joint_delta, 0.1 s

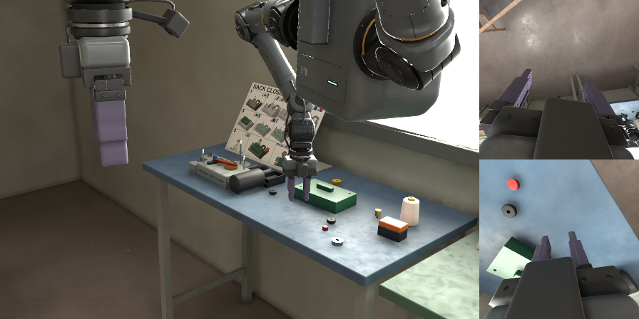R joints -21 89 -93 126 28 -33 -4, -60 -400 888, 0 0 -100, 98 -22 0, 35. L joints 139 35 -139 78 -84 40 118, 541 374 1353, 0 0 -100, 0 -100 0, 94. Torso joints 580. Base. Camera 587 1011 1550, -29 -90 -33, -95 31 1

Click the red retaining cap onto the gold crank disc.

R476415486500577438474500 B500500500
